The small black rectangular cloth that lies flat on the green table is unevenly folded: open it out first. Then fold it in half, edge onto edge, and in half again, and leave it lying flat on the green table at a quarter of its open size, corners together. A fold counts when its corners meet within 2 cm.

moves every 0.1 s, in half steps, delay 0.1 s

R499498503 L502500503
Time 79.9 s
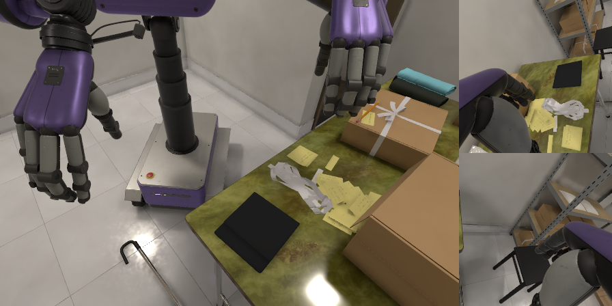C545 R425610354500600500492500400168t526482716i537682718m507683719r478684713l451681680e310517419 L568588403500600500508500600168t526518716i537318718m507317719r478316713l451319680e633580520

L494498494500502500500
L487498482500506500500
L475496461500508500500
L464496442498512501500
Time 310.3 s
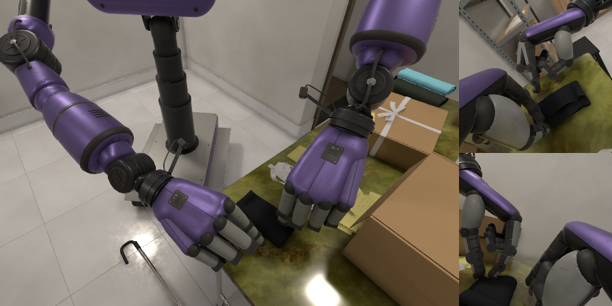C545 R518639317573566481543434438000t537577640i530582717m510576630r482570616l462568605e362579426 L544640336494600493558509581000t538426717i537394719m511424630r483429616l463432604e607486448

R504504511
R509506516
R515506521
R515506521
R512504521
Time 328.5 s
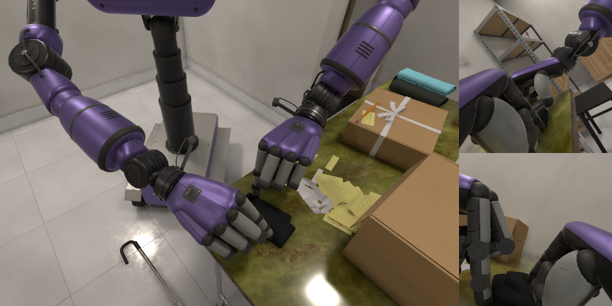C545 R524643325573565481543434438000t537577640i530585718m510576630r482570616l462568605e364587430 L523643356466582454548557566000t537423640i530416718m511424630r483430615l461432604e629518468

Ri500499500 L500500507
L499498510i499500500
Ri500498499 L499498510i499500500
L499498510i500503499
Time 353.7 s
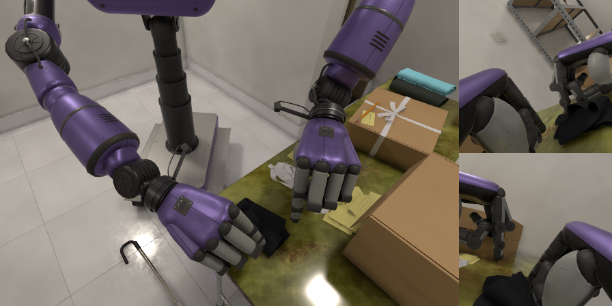C545 R521642317574565482543434438000t537577640i532574714m510576630r482570616l462568605e369579427 L545632332484584447523555580000t537423640i531417718m511424630r483430615l461432604e617496456

Rt500501500i501493497 L519470517518500494500e494468510
Ri500498498 L516480516511500496500
Ri500499499 L509488511507500496500
L507496508
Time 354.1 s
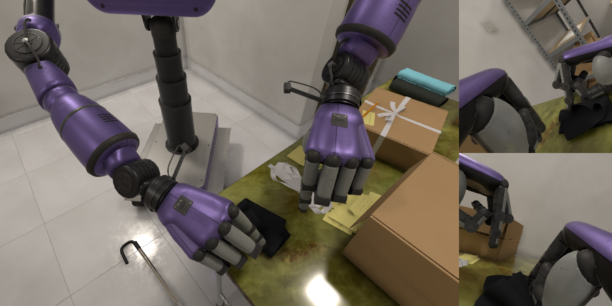C545 R521643317574565482543434438000t537575641i531577715m510576630r482570616l462568605e368579427 L549626336487590459526543587000t537423640i530416718m511424630r483430615l461432604e620488465

Ri499501500
Ri499502500
Ri499502500
Ri500498499
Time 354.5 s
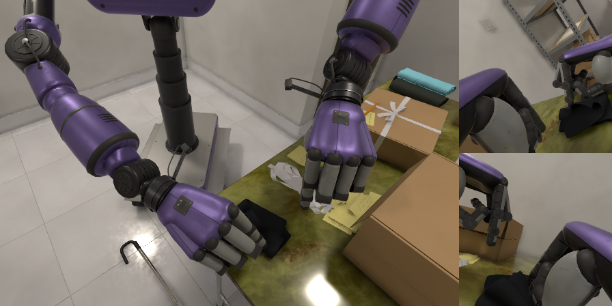C545 R521643317574565482543434438000t537575641i531578716m510576630r482570616l462568605e368579427 L549626337488591461527541587000t537423640i530416718m511424630r483430615l461432604e619486465

Ri500499499
L501500502
Ri499500500
hold
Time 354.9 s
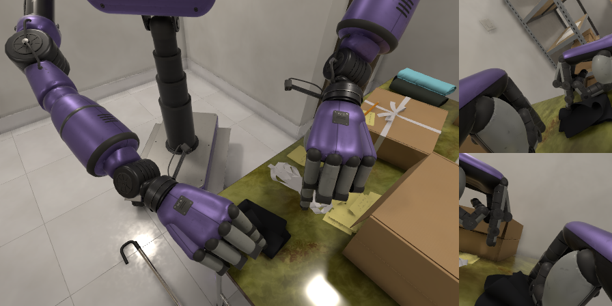C545 R521643317574565482543434438000t537575641i531578716m510576630r482570616l462568605e368579427 L549626337488591461527541587000t537423640i530416718m511424630r483430615l461432604e619486464

Ri499501500
Ri499502501
Ri499503501
L499504498497500502500
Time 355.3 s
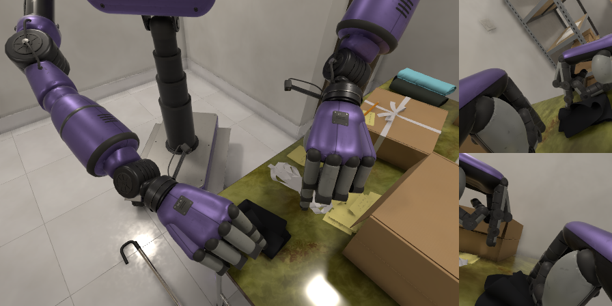C545 R521643317574565482543434438000t537576641i531579716m510576630r482570616l462568605e368579427 L549626337488591461527541587000t537423640i530416718m511424630r483430615l461432604e619486464

Ri498504501 L492510495492498502500
L489520493484498505500
Ri499504501 L482526490478498506500
L484530489475498508500e499584454
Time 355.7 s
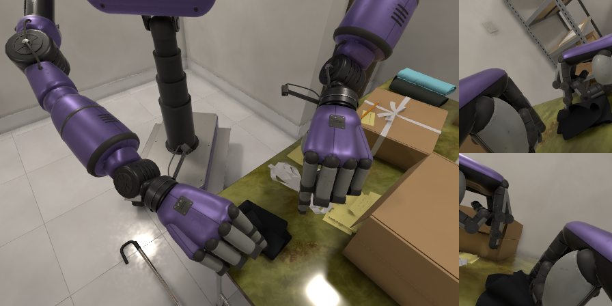C545 R520643317573565481543434438000t537577641i530582717m510576630r482570616l462568605e368579427 L547628335487589456525546585000t537423640i530416718m511424630r483430615l461432604e620492463

Ri498504501 L481528488473498509500e479568436
L477528488476498510500e472570433
L480532489477498509500e471574436
Ri498504501 L483534491482500506500e464562435
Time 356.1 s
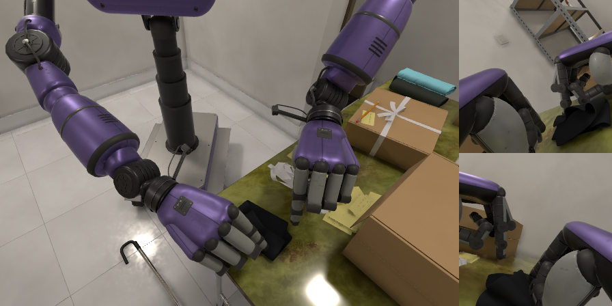C545 R520643317573565481543434438000t537577641i530583718m510576630r482570616l462568605e368580428 L543634330485579441521561576000t537423640i530416718m511424630r483430615l461432604e620506456

Re539492507 L484534496490500503500e451536429
L487526498497500502500e449514433
L495516499e447496438
L502516503e453492448
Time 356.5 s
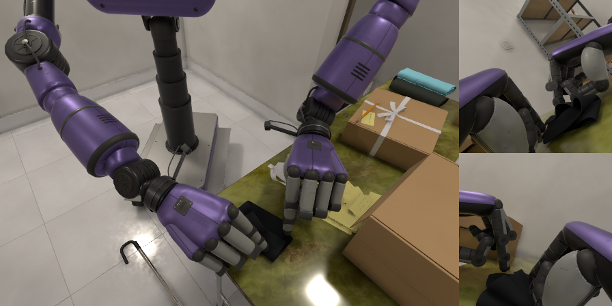C545 R520643317573565481543434438000t537577641i530584718m510576630r482570616l462568605e368579427 L540640328482573434518569570000t537423640i530416718m511424630r483430615l461432604e614513446

L501510502e456494454
L502506503e468498465
L503506505
L505506509
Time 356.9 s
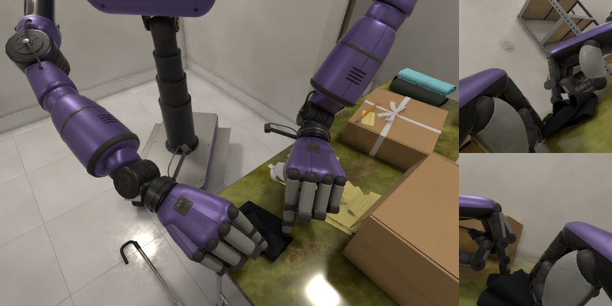C545 R520643317574565481543434438000t537577641i530585718m510576630r482570616l462568605e368579427 L540642328482573434518569570000t537423640i530415718m511424630r483430615l461432604e609511441

Ri499501500 L506506510i500502499
L506506510i500504499
L508504509
L508504509i501506498
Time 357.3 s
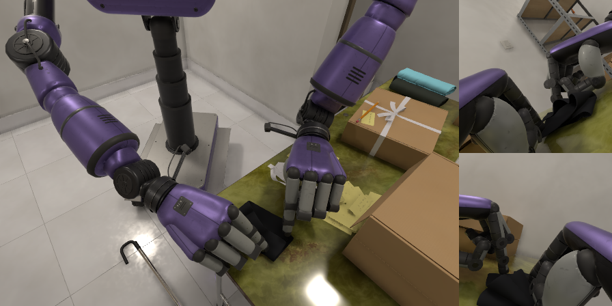C545 R520643317574565481543434438000t537577641i530585718m510576630r482570616l462568605e368579427 L540643330482573434518569570000t537423640i530412719m511424630r483430615l461432604e610511442

L506504510i501507498
L506504510i501507497
L506506510i501508497
L505506509
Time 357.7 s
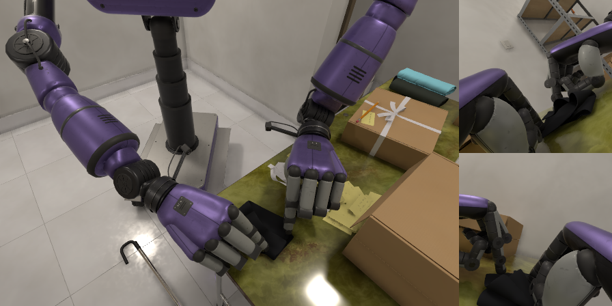C545 R520643317574565481543434438000t537577641i530584718m510576630r482570616l462568605e368579427 L541643331483573434518569570000t537423640i530414719m511424630r483430615l461432604e611511443

Li501508497
hold
Li501509497
L505504504i502510496
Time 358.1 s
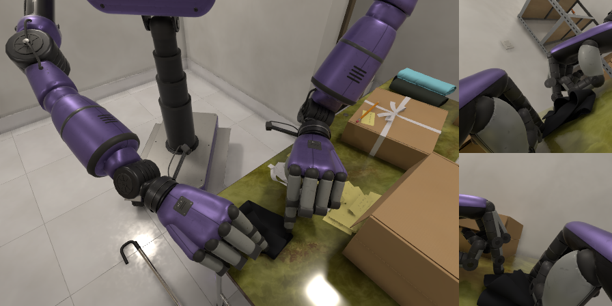C545 R521643317574565481543434438000t537577641i530584718m510576630r482570616l462568605e368579427 L541643332482573434518569570000t537423640i530415718m511424630r483430615l461432604e611511443

L505498504i502511496
L505490504i502510496
L506478503i501510496e490488492
L510466501503502498500
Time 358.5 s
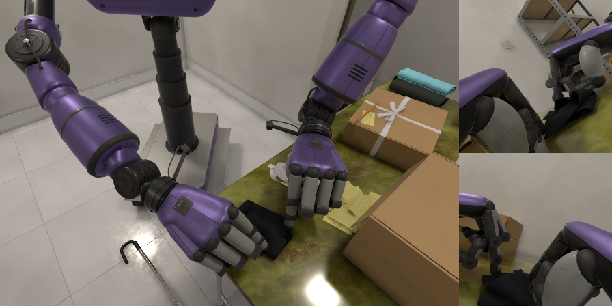C545 R521643317574565481543434438000t537577641i530584718m510576630r482570616l462568605e368579427 L542642332483573434518568571000t537423640i532424715m511424630r483430615l461432604e612510444

L512458500511502496500i499494503e507460519
L515460503522502494500i498489504e518452538
L519458505528504493500i498490504e514450540
L518458508528504493500e510450536
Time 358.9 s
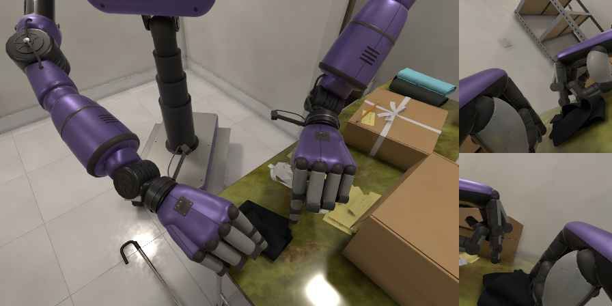C545 R521643317574565482543434438000t537577641i530584718m510576630r482570616l462568605e369579427 L545635332484579440521562576000t537423640i531421716m511424630r483430615l461432604e616502452

L518460510524502493500e504460526
Ri499502500 L518466515519502493500e497466515
Ri499503500 L516474516513502495500e488470500
L514482515510500497500e480472486
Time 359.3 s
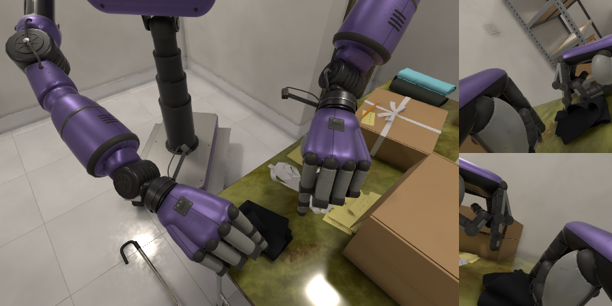C545 R521643317574565482543434438000t537577640i530584718m510576630r482570616l462568605e369579427 L548628335486589457526545585000t537423640i530416718m511424630r483430615l461432604e620491464

Ri498505501 L507492512e479484475
Le480496470
Ri498506501 L504502502501500497500
L503500501
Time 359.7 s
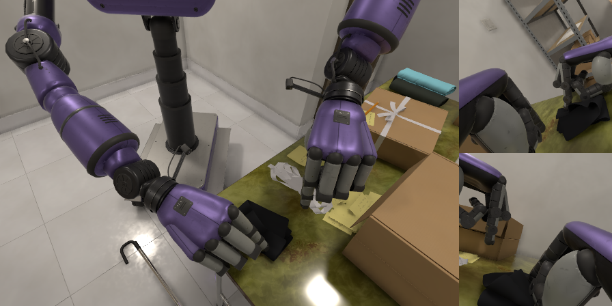C545 R521643317574565482543434438000t537577640i530584718m510576630r482570616l462568605e368579427 L550626338487591461526541587000t537423640i530416718m511424630r483430615l461432604e620487466

Ri498507502
Ri498508502 L499502505
L496508509500498500500
Ri499504501 L490514515
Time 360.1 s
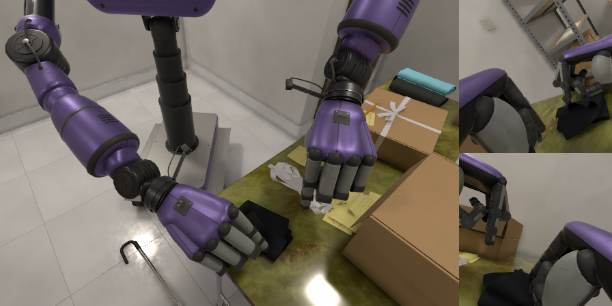C545 R520643317573565481543434438000t537577641i530587719m510576630r482570616l462568605e368579427 L550627338488591461527541587000t537423640i530416718m511424630r483430615l461432604e619486465

L486518520497498499500
L485522523
L485522523500498500500
Ri499503500 L484522521500498500500
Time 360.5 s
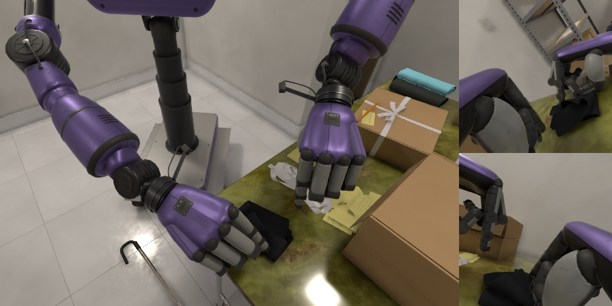C545 R520643317573565481543434438000t537577640i529587719m510576630r482570616l462568605e368579427 L547631341489591460525542587000t537423640i530416718m511424630r483430615l461432604e618488463

L484522521498498501500
L486524520
Ri498505501 L487524517e485524462
L487526510e479522457
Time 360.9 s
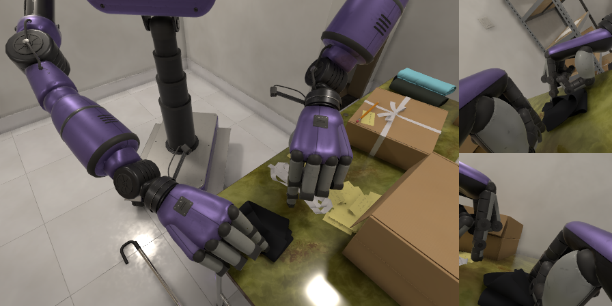C545 R521643317573565481543434438000t537577640i530586719m510576630r482570616l462568605e368579427 L544636345489590459523543587000t537423640i530416718m511424630r483430615l461432604e618491460

Ri498506501 L489526502
L495522499
L501514497
Ri498506501 L501504495
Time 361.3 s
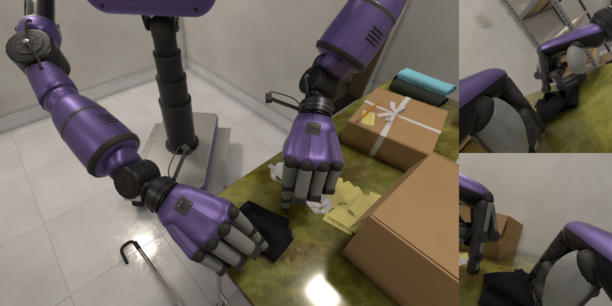C545 R521643317573565481543434438000t537577640i530586719m510576630r482570616l462568605e368579427 L541642346489591459524542588000t537423640i530416718m511424630r483430615l461432604e616495455

Ri498507501 L500502493
L499500491
L499500491
L499498491
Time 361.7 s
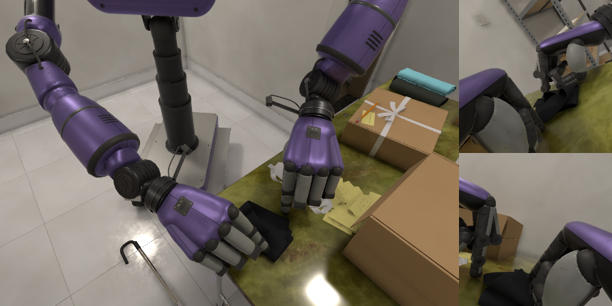C545 R521643317573565481543434438000t537577640i530587719m510576630r482570616l462568605e368579427 L541643344489591459524542588000t537423640i530416718m511424630r483430615l461432604e616496454

L499498491e475506466
L501496490
Ri498507502 L500496488
L501498490
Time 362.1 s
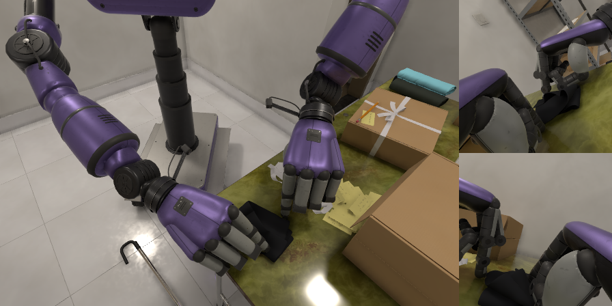C545 R520643317574565481543434438000t537577640i530587719m510576630r482570616l462568605e368579427 L541643341489591459524542587000t537423640i530417718m511424630r483430615l461432604e614496452

Ri498505501 L499498491
Ri499502500 L499496491
L500496493
Ri499499499 L501498497
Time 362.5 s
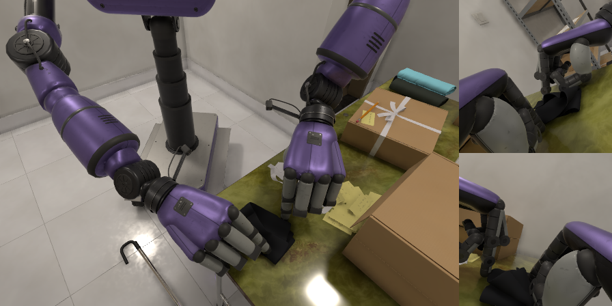C545 R520644317573565481543434438000t537577640i529591720m510576630r482570616l462568605e369579428 L541643338489591460524542588000t537423640i530417718m511424630r483430615l461432604e613496451

Ri499499499 L500498500
hold
Ri499503501
hold
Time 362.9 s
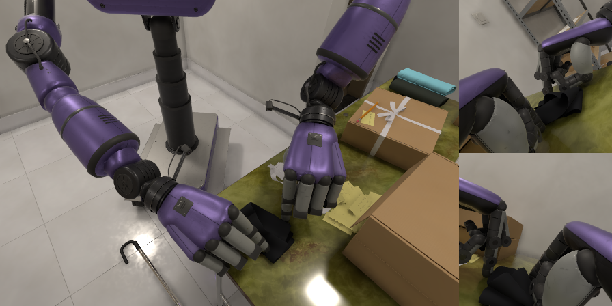C545 R521643317574565481543434438000t537577640i530586718m510576630r482570616l462568605e369579427 L541643338489591459524542588000t537423640i530417718m511424630r483430615l461432604e613496450

Ri499503500
R499502510i499500499
R499498510i500498499
R499494510i499502500
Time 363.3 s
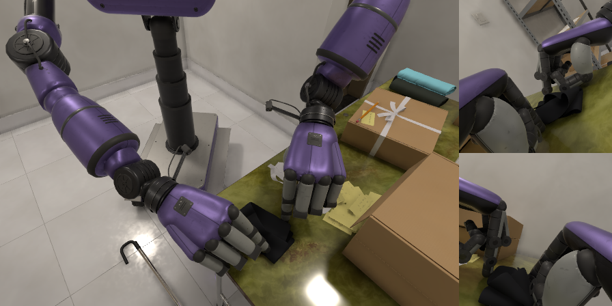C545 R521643317574565481543434438000t537577640i530586719m510576630r482570616l462568605e368579427 L541643338489591459524542587000t537423640i530417718m511424630r483430615l461432604e613496450

R500490512i499505501
R503488512
R504490514i499504501
R504492514i499503501
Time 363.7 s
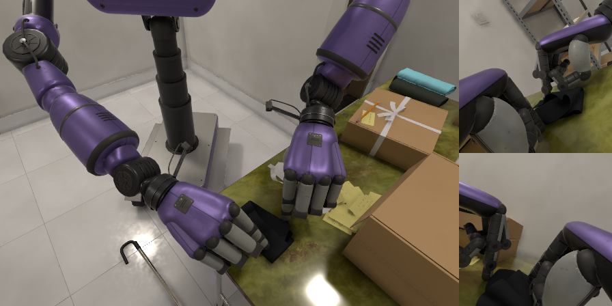C545 R521641317573566481543434438000t537577640i530583718m510576630r482570616l462568605e367579427 L541643338489591459524542587000t537423640i530417718m511424630r483430615l461432604e613496451

R505492516i500502501
R506494518i500502501
R505496520i500501500
R505498520i500499500
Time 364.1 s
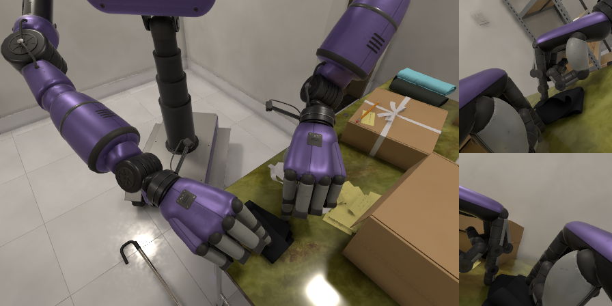C545 R522639319573566481543434438000t537577640i530585718m510576630r482570616l462568605e366579427 L541643338489591459524542587000t537423640i530417718m511424630r483430615l461432604e613496451

R508498521
R508500521
R508498521
R508498521
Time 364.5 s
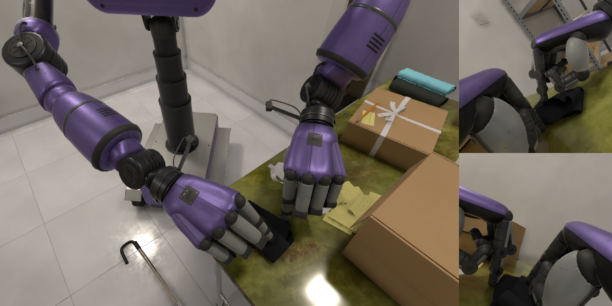C545 R524639321573566481543435438000t537577640i530583718m510576630r482570616l462568605e365581428 L541643338489591459524542587000t537423640i530417718m511424630r483430615l461432604e613496451

R508498521
R507500519
R504502519
R503500517
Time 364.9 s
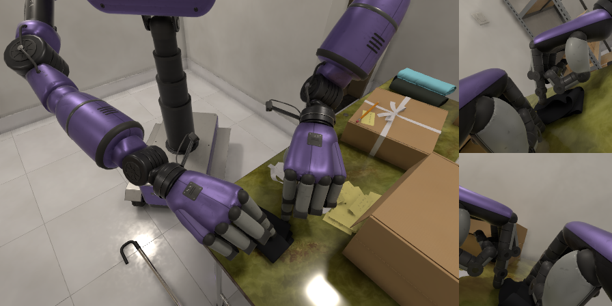C545 R525639323573566481543435438000t537577640i530584718m510576630r482570616l462568605e365584429 L541643338489591459524542587000t537423640i530417718m511424630r483430615l461432604e613496451

hold
hold
hold
R501508509 L501496502498498501500
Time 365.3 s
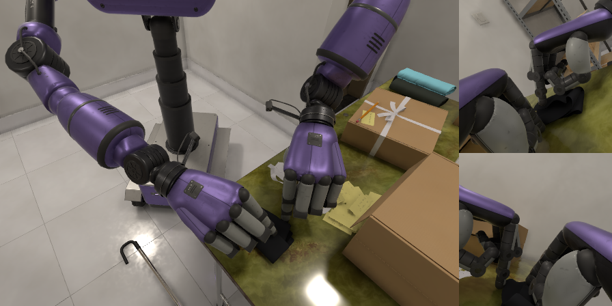C545 R526638324573566481543434438000t537577640i530584718m510576630r482570616l462568605e364585429 L541643338489591459524542587000t537423640i530417718m511424630r483430615l461432604e613496451

R501516509 L502494503
R501518509 L502494503496500500500
R501514509 L501492502494500501500
R498510508 L501492502492500502500
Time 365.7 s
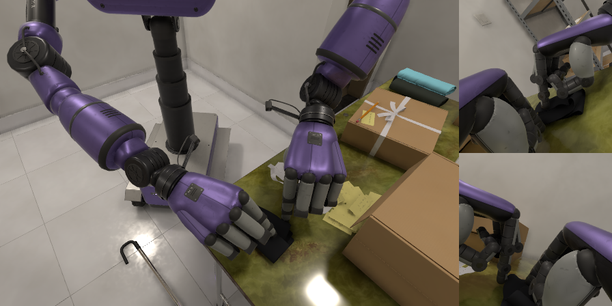C545 R526641324573565481543434438000t537577640i530584718m510576630r482570616l462568605e366585429 L541642338489590458523544587000t537423640i530417718m511424630r483430615l461432604e614497451

L502492499490500503500
L501494497488500503500e497534483
R501506509 L501496495488500503500
L499498494489502504500
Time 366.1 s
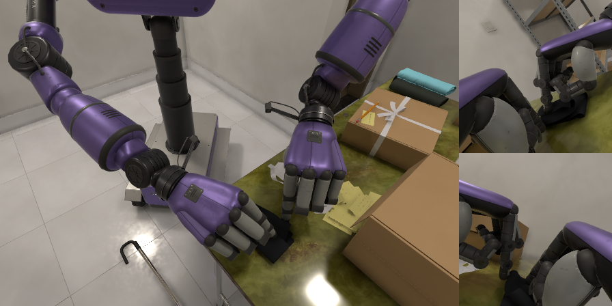C545 R526641324573565481543434438000t537577640i530584718m510576630r482570616l462568605e366585430 L541641337488586451522550584000t537423640i530417718m511424630r483430615l461432604e617501453

L500498493489502504500
L502502496489500504500
L500500496487500505500
L500502496487500505500
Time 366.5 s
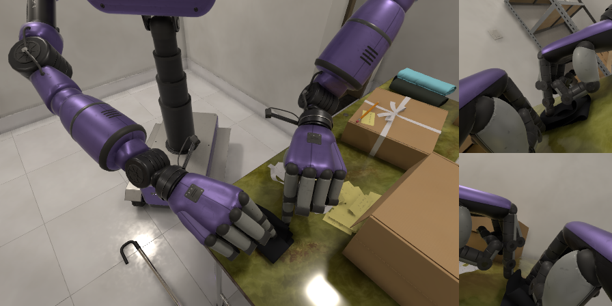C545 R526641324573565481543434438000t537577640i530584718m510576630r482570616l462568605e366585429 L540641334486582445521557579000t537423640i530417718m511424630r483430615l461432604e619508454

L500504496486500504500
Ri500499499 L499506498
L500506500
L501506502
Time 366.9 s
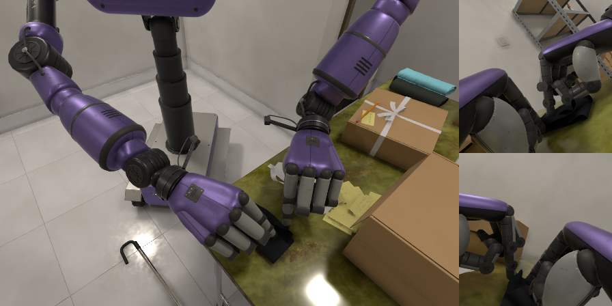C545 R526641324573565481543434438000t537577640i530584718m510576630r482570616l462568605e366585430 L540642333484577438520564574000t537423640i530417718m511424630r483430615l461432604e619514453

Ri499503501 L501506502
L501502502
Ri499501500
Ri500498499
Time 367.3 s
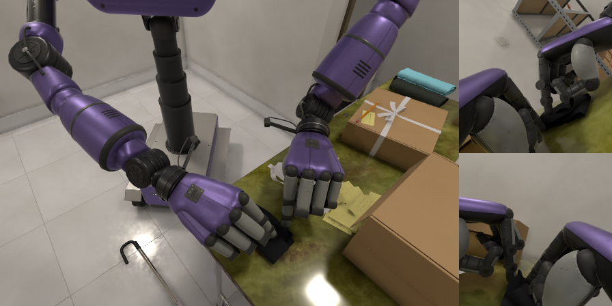C545 R526642324573565481543434438000t537577640i530587719m510576630r482570616l462568605e366585430 L540643333484576438520564574000t537423640i530416718m511424630r483430615l461432604e619515452

Ri500497499
Ri502489496
R498500508i502487496
R497494506i502487495
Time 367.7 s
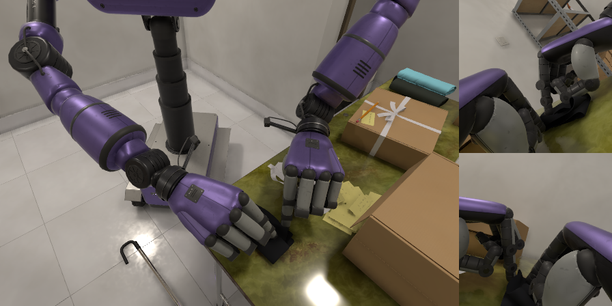C545 R526642324573565481543434438000t537577640i530585718m510576630r482570616l462568605e366585429 L540643333484577438520564574000t537423640i530416718m511424630r483430615l461432604e619515452

R496490505i502490496
R495490503i501493497
R493490500
R492492498
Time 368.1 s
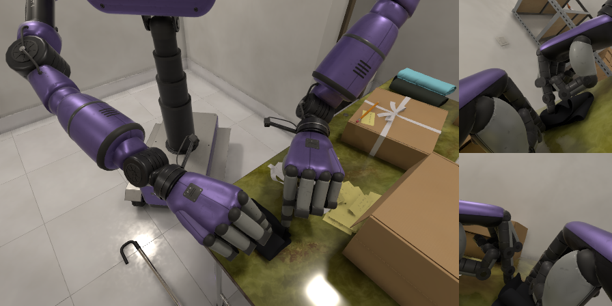C545 R525640323573566481543434438000t537577640i532572713m510576630r482570616l462568605e365584429 L540643333484577438520564574000t537423640i530416718m511424630r483430615l461432604e619515452

R491492496i500501500
R491494496i498509504
R492492495i498511505
R492492495 Li500499500
